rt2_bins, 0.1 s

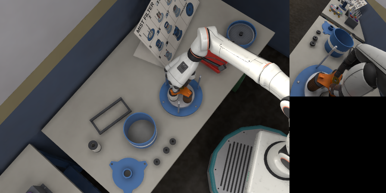R 574 -171 992, 2 0 -100, 58 82 1, 9, tips 22 45 176, 22 86 178, 10 64 89, -15 61 79, -31 59 72. Camera 474 298 2308, 18 -27 -95, -95 -29 -9

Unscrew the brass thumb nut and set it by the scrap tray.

0 129 128 127 128 129 142 255 128 128 128 128 128 128 128 128 128 128 128 128 128 128 128
